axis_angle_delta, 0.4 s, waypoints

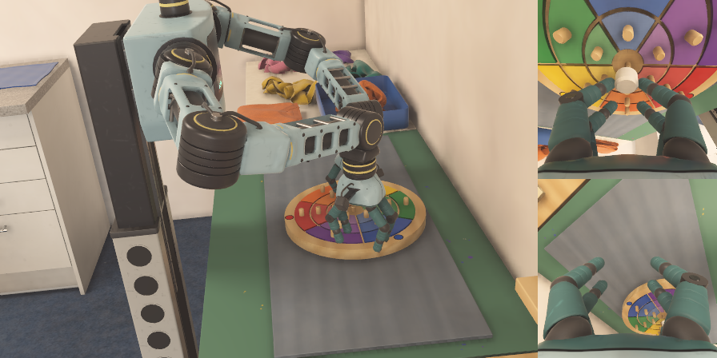R 371 -327 168, 0 0 -100, -84 54 0, 59, tips 19 -37 131, 19 38 131, -19 38 131, -19 -38 131. L 394 9 89, -15 27 -95, -87 -50 0, 27, tips 19 21 131, 19 -23 131, -19 -22 131, -19 22 131. Base. Camera 218 -1324 812, -1 89 -45, 99 -4 -10

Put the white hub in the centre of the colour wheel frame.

right position: 0.0 0.0 0.0; gripper: 6.0; thumb: 0.0 0.0 0.0; index: 0.0 0.1 0.0; middle: 0.0 0.0 0.0; ring: 0.0 0.0 0.0
left position: -0.1 -0.1 -1.5; rotation: -0.13 0.99 0.00 0.5; gripper: 2.4; thumb: 0.0 -0.1 0.0; index: 0.0 0.2 0.0; middle: 0.0 0.0 0.0; ring: 0.0 0.0 0.0
base: 0.0 0.0 0.0
